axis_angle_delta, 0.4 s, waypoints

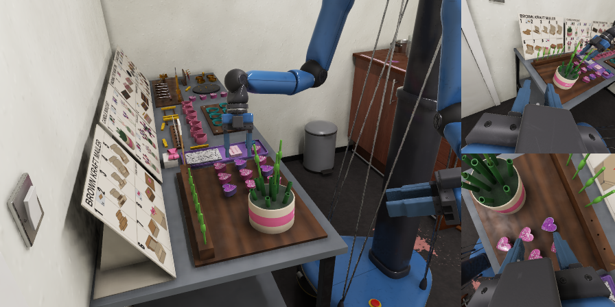R 557 -55 143, 19 39 -90, 93 -36 3, 57. L 451 450 257, 70 -63 -34, -67 -74 0, 30. Base. Camera 899 829 660, -30 -83 -48, -93 37 -6

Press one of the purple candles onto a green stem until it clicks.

right position: 3.6 -0.4 -4.0; rotation: 0.01 0.17 0.99 13.0
left position: 0.0 0.0 0.0
base: 0.0 0.0 0.0
